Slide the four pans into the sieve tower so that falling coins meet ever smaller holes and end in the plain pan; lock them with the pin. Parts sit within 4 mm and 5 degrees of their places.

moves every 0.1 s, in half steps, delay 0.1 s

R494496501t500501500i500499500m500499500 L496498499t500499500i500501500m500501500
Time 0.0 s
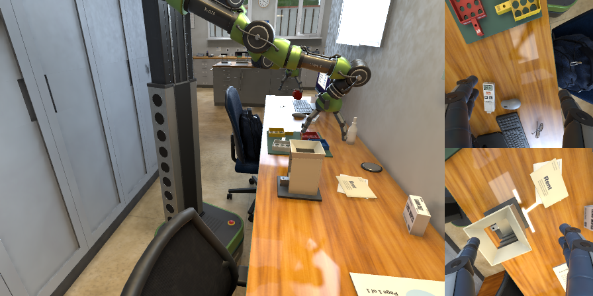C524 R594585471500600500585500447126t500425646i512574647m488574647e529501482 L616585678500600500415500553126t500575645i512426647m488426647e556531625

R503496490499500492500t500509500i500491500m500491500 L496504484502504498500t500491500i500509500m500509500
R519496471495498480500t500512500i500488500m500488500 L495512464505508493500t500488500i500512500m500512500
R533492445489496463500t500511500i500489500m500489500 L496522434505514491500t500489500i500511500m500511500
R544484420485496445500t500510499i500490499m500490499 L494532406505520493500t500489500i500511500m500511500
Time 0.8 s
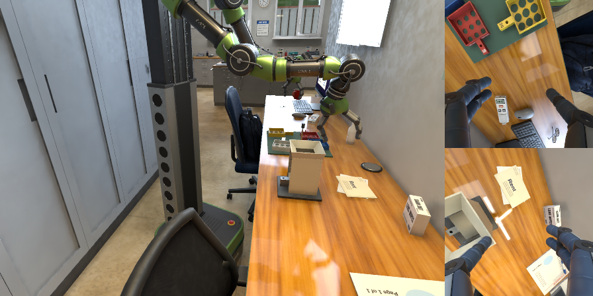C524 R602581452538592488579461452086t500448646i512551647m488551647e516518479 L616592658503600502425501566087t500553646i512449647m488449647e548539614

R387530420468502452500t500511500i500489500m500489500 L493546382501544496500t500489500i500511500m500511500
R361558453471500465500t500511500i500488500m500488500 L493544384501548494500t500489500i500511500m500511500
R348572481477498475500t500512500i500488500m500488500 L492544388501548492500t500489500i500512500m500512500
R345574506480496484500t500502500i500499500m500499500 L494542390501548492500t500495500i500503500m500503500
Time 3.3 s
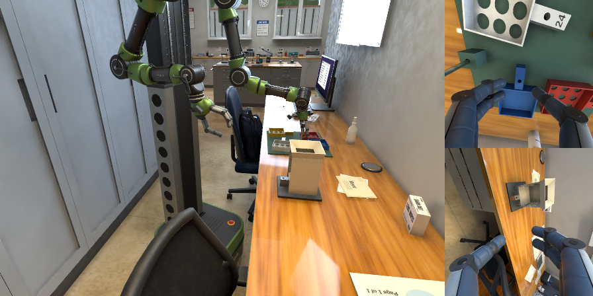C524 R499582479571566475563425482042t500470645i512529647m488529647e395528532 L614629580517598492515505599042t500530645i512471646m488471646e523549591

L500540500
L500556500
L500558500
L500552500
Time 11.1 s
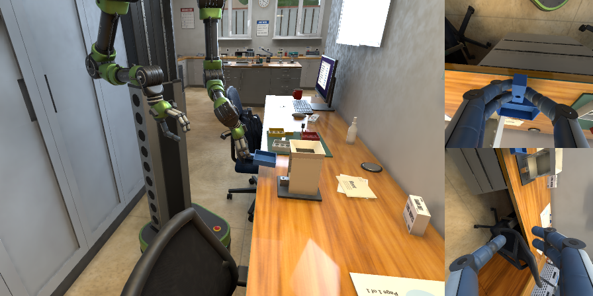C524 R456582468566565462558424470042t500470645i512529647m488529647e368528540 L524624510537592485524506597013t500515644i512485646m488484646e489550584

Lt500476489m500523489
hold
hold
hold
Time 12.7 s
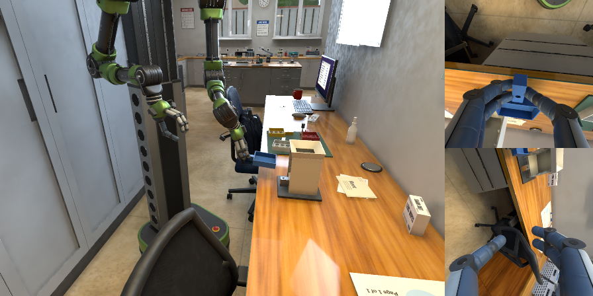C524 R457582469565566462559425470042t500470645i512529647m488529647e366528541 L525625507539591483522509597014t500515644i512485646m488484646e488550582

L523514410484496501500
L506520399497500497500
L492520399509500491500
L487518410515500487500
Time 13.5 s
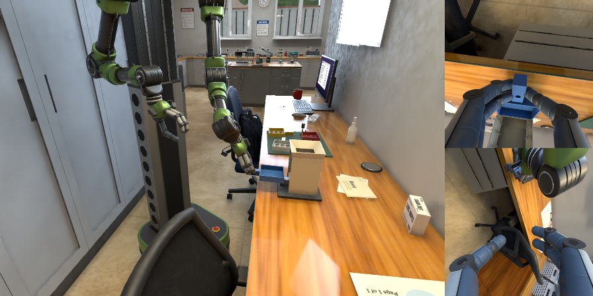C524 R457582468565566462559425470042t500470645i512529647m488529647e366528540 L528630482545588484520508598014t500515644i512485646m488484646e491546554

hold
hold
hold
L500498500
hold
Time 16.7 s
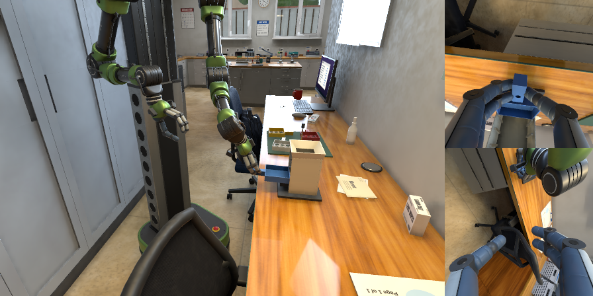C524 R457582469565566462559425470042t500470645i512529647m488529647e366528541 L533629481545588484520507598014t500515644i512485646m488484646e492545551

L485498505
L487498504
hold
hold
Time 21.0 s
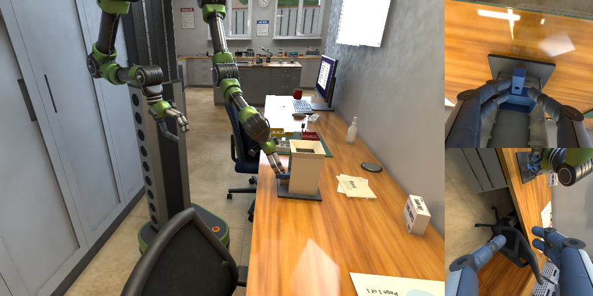C524 R458582468565566462559425470042t500470645i512529647m488529647e366528541 L556624477546588486515507599032t500525645i512476646m488476646e501541543

L463396580455450498500m500497500
L476408592442448496500
L490418602439442495500
L504432608442432498500
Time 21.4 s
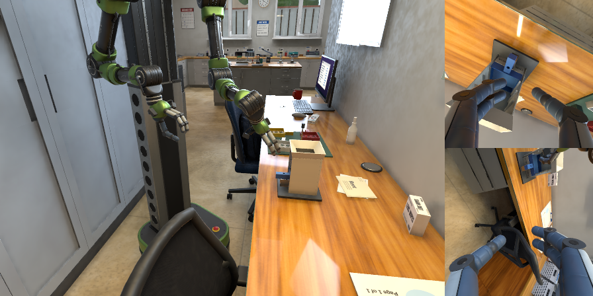C524 R457582469565566462559425470042t500470645i512529647m488529647e366528541 L550607489550585483488526596041t500530645i512472647m488471647e495548562

L514448607448424502500
L523460602454418509500
L528470596460416511500
L532476589463414515500
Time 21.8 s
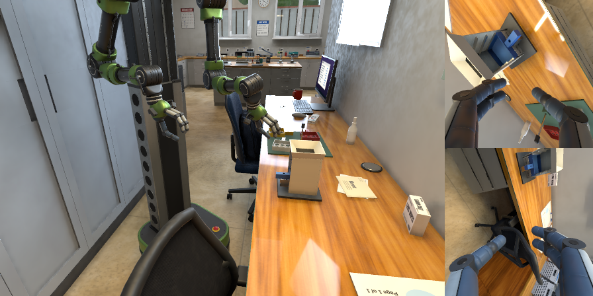C524 R457582469565566462559425470042t500470645i512529647m488529647e366528541 L552597505557579479454552572042t500530645i512471647m488471647e489550580

L532482584466414518500
L533484582468414519500
L535486581469414521500
L537486578472414522500
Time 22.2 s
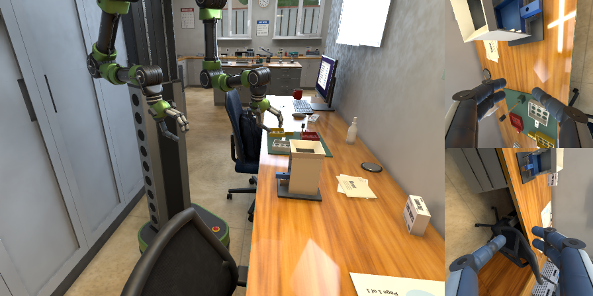C524 R457582469565566462559425470042t500470645i512529647m488529647e366528541 L557594519557582491424557531042t500530645i512471647m488471647e485550585

L539490578472412522500
L539490578474412523500
L541492579477412525500
L542492581477414527500
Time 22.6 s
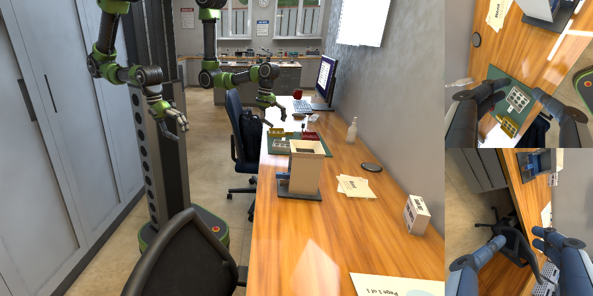C524 R457582469565566462559425470042t500470645i512529647m488529647e366528541 L563593532548588503414548483042t500530645i512471647m488471647e484550585

L544492582479414526500
L545494586480414528500
L549496589482414529500
L552496594483414531500
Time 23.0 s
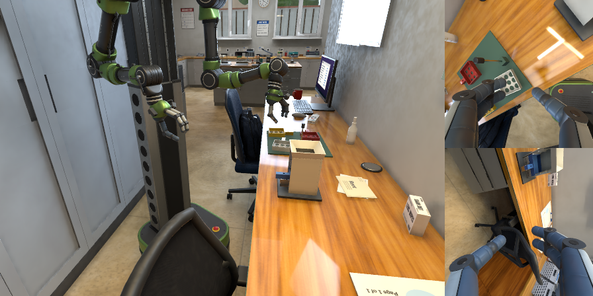C524 R457582469565566462559425470042t500470645i512529647m488529647e366528541 L570592545531595511427531439042t500530645i512471647m488471647e487550582

L554496598485414532500
L558496605488414534500
L564498609489414535500
L568498616492416540500
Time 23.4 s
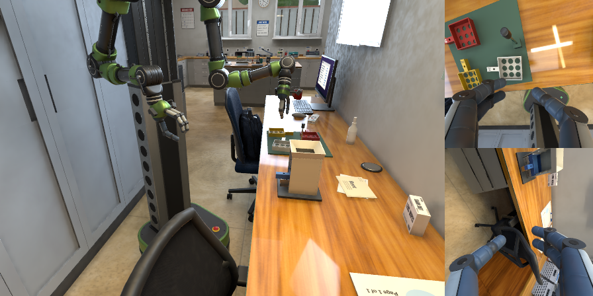C524 R457582469565566462559425470042t500470645i512529647m488529647e366528541 L578591560507599511460513409042t500530645i512471647m488471647e497550581

L574498621496418544500
L575498623496418537500
L573498619497414524500
L570498614499412511500
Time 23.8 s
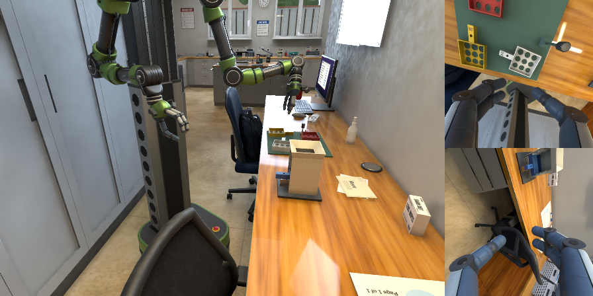C524 R458582469565566462559425470042t500470645i512529647m488529647e366528541 L589591579481598504503505400042t500530645i512471647m488471647e514547585

L568496608501408502500
L569496606503408495500
L573496606504406492500
L580498608506408492500
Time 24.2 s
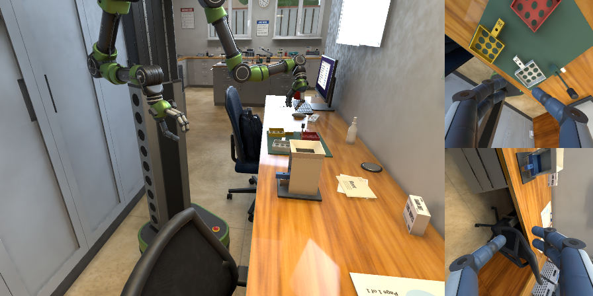C524 R458582469565566462559425470042t500470645i512529647m488529647e366528541 L600591597476597492551506414042t500530645i512471647m488471647e522543592

L589498609508406493500
L599498606509410495500
L607498601509414495500
L607498587507428496500
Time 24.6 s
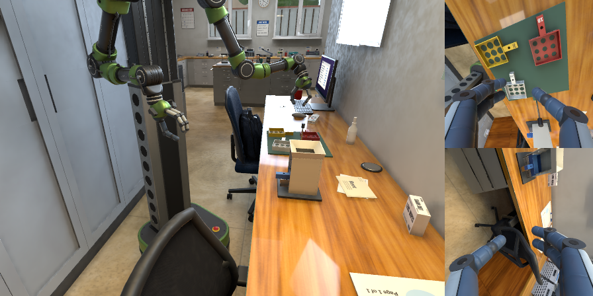C524 R458582469565566462559425470042t500470645i512529647m488529647e366528541 L614591614484598484587506450042t500530645i512471647m488471647e527540599

L601498570507446496500
L588496549505466496500
L572496533
L548496518
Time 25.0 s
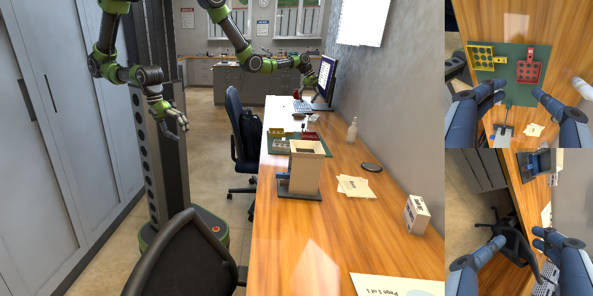C524 R458582469565566462559425470042t500470645i512529647m488529647e366528541 L630592626491598482598506483042t500530645i512471647m488471647e539532605

hold
L509498501
hold
hold
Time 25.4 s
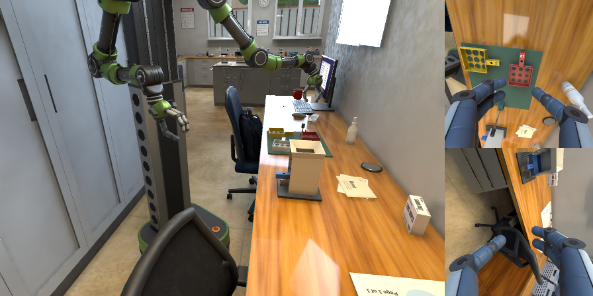C524 R458582469565566462559425470042t500470645i512529647m488529647e366528541 L637591629492598483599506485042t500530645i512471647m488471647e545527607

hold
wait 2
L497498497
hold
hold
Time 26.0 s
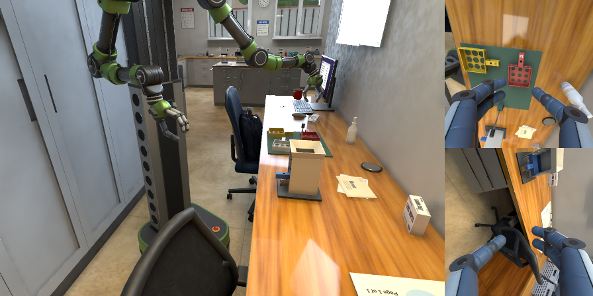C524 R458582469565566462559425470042t500470645i512529647m488529647e366528541 L637591628492598483599505485042t500530645i512471647m488471647e545527607

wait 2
R497504499 L496502499
R497514499e499514498 L496512499e498516501
R497530499e499530498 L496528499e498532501
R497546499e497546499 L497544499e500546500
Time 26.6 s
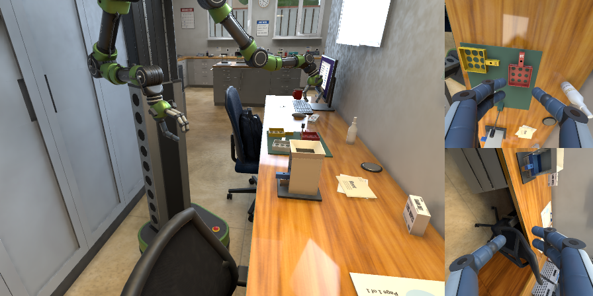C524 R458583469565566462559425470042t500470645i512529647m488529647e366528541 L637592628492598483599505485042t500530645i512471647m488471647e544527606

R497560499e499554498 L498558501e502552499
R497566499e499556498 L500564500e503554501
R498564501e499558498 L498562501e502556499
R498562501e497558499 L497560499e500558500
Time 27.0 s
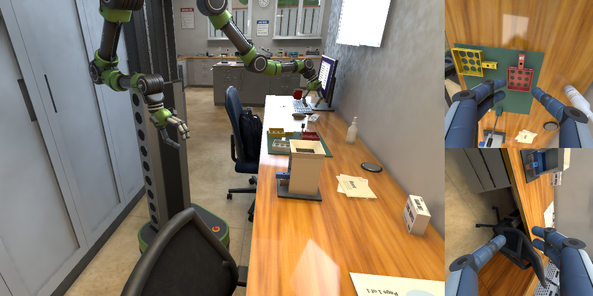C524 R458591469565566461559425470042t500470645i512529647m488529647e366536541 L637601628492598483599505485042t500530645i512471647m488471647e545535607

R498560501e497558499 L497556499e500558500
R497558499e499558498 L497556499e500558500
R497556499e499558498 L497554499e500558500
R497554499e499558498 L497552499e500558500
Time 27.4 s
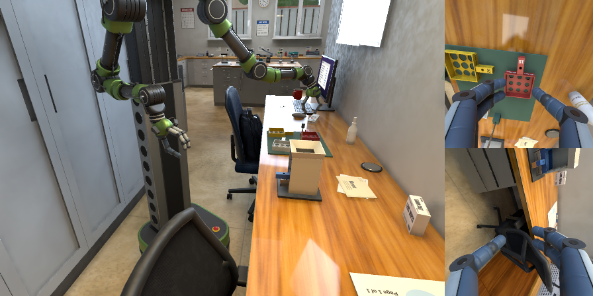C524 R458601469565566462559425470042t500470645i512529647m488529647e366545541 L637610628492598483599505485042t500530645i512471647m488471647e545544607

R497556499e499558498 L498554501e500558500
R497558499e499558498 L498556501e500558500
R497558499e499558498 L498556501e500558500
R497556499e499558498 L497554499e500558500
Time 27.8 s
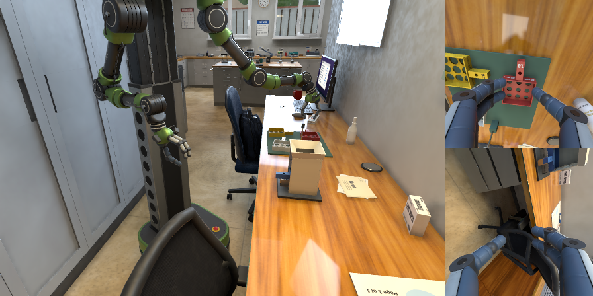C524 R458610469565566462559425470042t500470645i512529647m488529647e366555541 L637620628492598483599505485042t500530645i512471647m488471647e544554607

R497550499e497556499 L497546499e500558500
R497538499e497550499 L497534499e499552498
L497520499
hold
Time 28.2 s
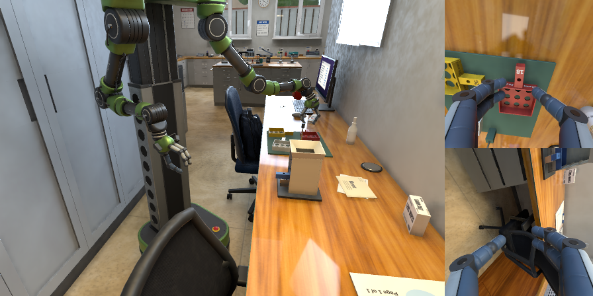C524 R458618469565566461559425470042t500470645i512529647m488529647e366564541 L637628628492598483599505485042t500530645i512471647m488471647e544563606

L498502501
hold
hold
hold
L497518499
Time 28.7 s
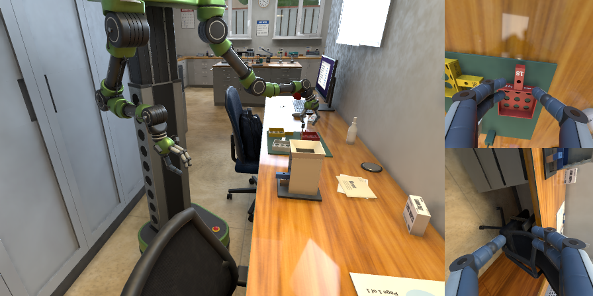C524 R458619469565566462559425470042t500470645i512529647m488529647e366566541 L637629628492598483599505485042t500530645i512471647m488471647e544565606

L497538499
L497554497
R498500501 L497558497
L497550497
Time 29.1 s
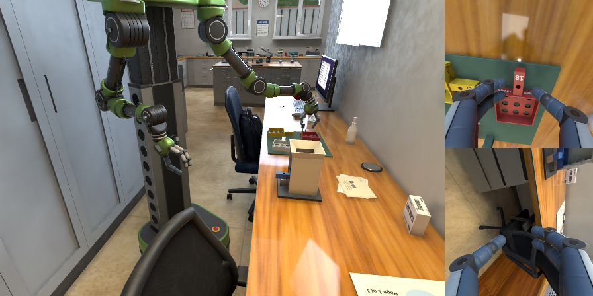C524 R458619469565566462559425470042t500470645i512529647m488529647e366566541 L637635628492598483599505485042t500530645i512471647m488471647e545564607

L497540497
L497524499
hold
hold
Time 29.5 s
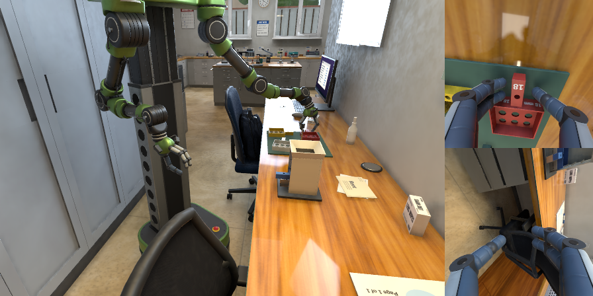C524 R458619469565566462559425470042t500470645i512529647m488529647e366566541 L637641628492598483599506485042t500530645i512471647m488471647e547563607

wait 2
Lt500495500i500505500m500505500
hold
Lt500495500i500505500m500505500
Lt500495500i500505500m500505500
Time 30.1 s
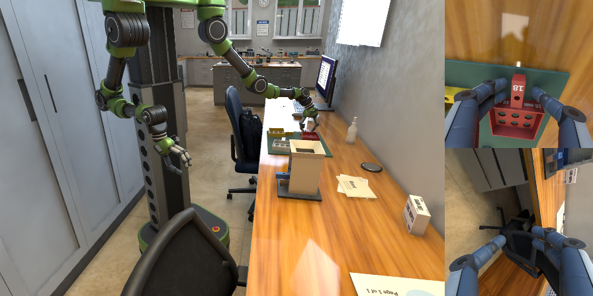C524 R458619469565566462559425470042t500470645i512529647m488529647e366566541 L637641628492598483599505485035t500527645i512474647m488474647e547563607

Lt500495500i500505500m500505500
Lt500495500i500505500m500505500
Lt500495500i500506500m500505500
Lt500495500i500505500m500505500
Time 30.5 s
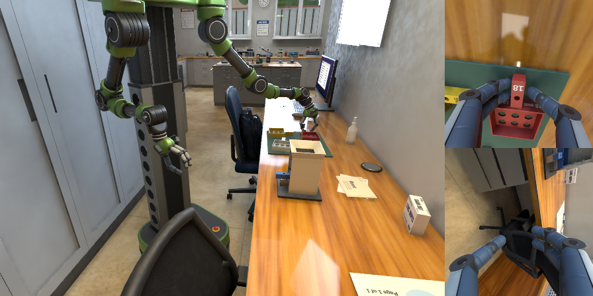C524 R458619469565566462559425470042t500470645i512529647m488529647e366566541 L637641628492598483599505485024t500521645i512480647m488479647e547563607

Lt500495500i500506500m500505500
Lt500501500i500501500m500505500
Lt500495498i500505498m500504498
L497498499t500483492i500514494m500512494
L497490499t500472486i500521491m500520491
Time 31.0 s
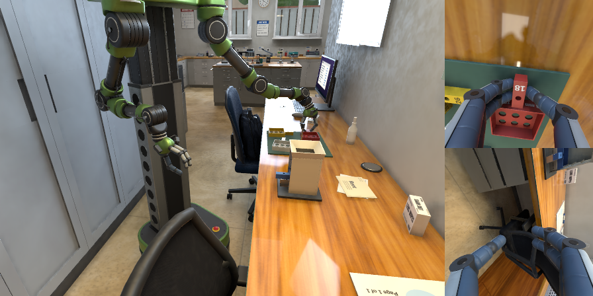C524 R458619469565566462559425470042t500470645i512529647m488529647e366566541 L636641628492598483599505485017t500518646i512484647m488484647e547563607

L497476499t500471484i500522489m500522490
L497460499t500473485
L497448499i500523489
L497446499t500474486
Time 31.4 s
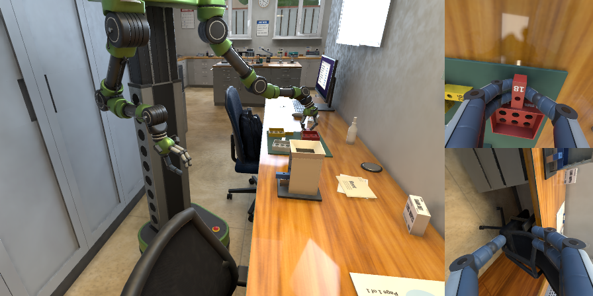C524 R458619469565566462559425470042t500470645i512529647m488529647e366566541 L637639628492598484599505485013t500515644i512485646m488484646e546564607

L497450499
L497462499
L498476501
hold
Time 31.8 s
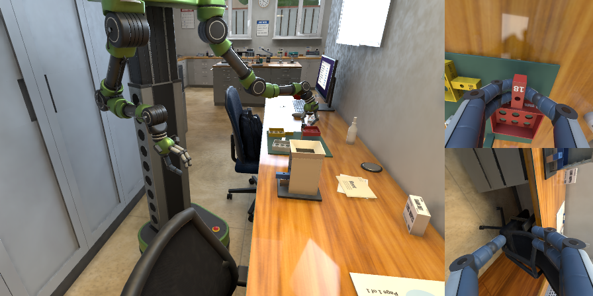C524 R458619469565566462559425470042t500470645i512529647m488529647e366566541 L636631628492598484599505485013t500515644i512485646m488484646e544565606

hold
hold
hold
R497498499 L497494499
R497490499e500490500 L497486499e500490500
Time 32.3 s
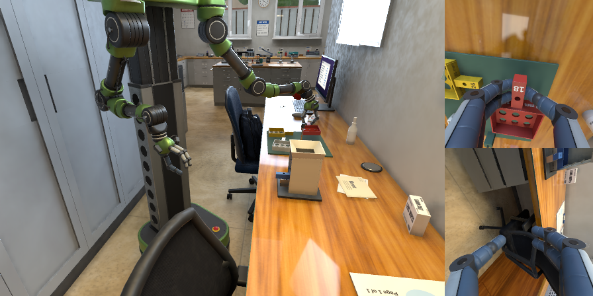C524 R458619469565566462559425470042t500470645i512529647m488529647e366566541 L636630628492598484599505485013t500515644i512485646m488484646e544565606

R497476499e500476500 L497474499e500476500
R497460499e499460498 L497458499e500460500
R497446499e497450499 L497444499e500450500
R497434499e497444499 L497430499e500446500
